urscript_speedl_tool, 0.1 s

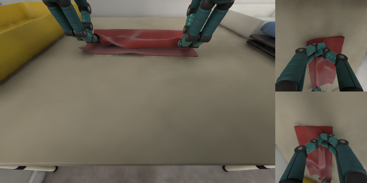R 116 91 245, 3 93 37, -8 37 -92, 0, tips 0 -5 146, 12 6 147, -12 7 147. L -121 91 268, 4 93 37, 8 -37 92, 0, tips 0 -1 141, 12 3 142, -12 -5 145. Base. Head 0 49. Camera 122, 0 75 66, 100 0 0

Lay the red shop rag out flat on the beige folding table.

speedl(in_tool([0.000, 0.000, 0.000, 0.00, 0.00, 0.00]), a=5) # right
rq_move(225) # right
set_thumb([0.000, -0.141, 0.020]) # right
set_index([0.000, 0.111, 0.020]) # right
set_middle([0.000, 0.120, 0.010]) # right
speedl(in_tool([0.000, 0.000, 0.000, 0.00, 0.00, 0.00]), a=5) # left
rq_move(231) # left
set_thumb([0.000, 0.120, 0.030]) # left
set_index([0.000, -0.111, 0.020]) # left
set_middle([0.000, -0.120, 0.020]) # left
set_base([0.000, 0.000, 0.00])
set_head([0.00, 0.00])
